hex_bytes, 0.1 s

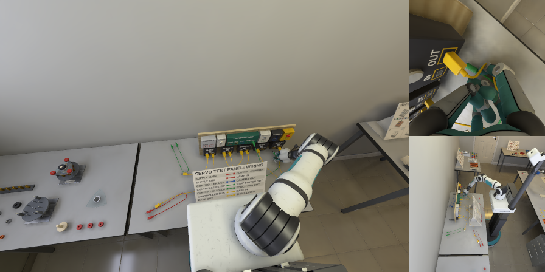R 537 1057 596, -22 87 45, -22 40 -89, 27, tips 0 33 87, 19 -6 146, -4 -10 124, -11 18 146, 18 6 101. Base. Camera 1875, 0 80 60, 100 0 0

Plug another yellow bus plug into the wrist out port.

8217CC8007CE7BE777CCD800800800800800800800800800800800800800800800800800800
